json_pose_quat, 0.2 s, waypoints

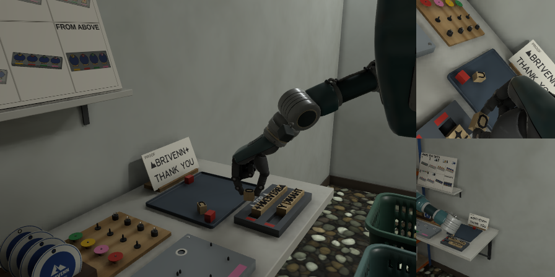R 374 -281 65, 0 -1 -100, 97 23 0, 10, tips 15 28 124, 16 63 125, 6 45 63, -11 43 56, -22 41 51. Base. Camera 87 390 412, 49 -83 -29, -87 -50 -3
{"arm": {"position": [0.374, -0.281, 0.065], "rotation": [0.001, 0.621, 0.784, -0.003], "gripper": 0.010, "thumb": [0.015, 0.028, 0.124], "index": [0.016, 0.063, 0.125], "middle": [0.006, 0.045, 0.063], "ring": [-0.011, 0.043, 0.056], "little": [-0.022, 0.041, 0.051]}, "base": [0.000, 0.000, 0.000]}

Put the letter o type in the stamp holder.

{"arm": {"position": [0.343, -0.282, 0.065], "rotation": [0.000, 0.678, 0.735, -0.008], "gripper": 0.000, "thumb": [0.016, 0.039, 0.122], "index": [0.017, 0.053, 0.123], "ring": [-0.010, 0.043, 0.056], "little": [-0.021, 0.041, 0.052]}}
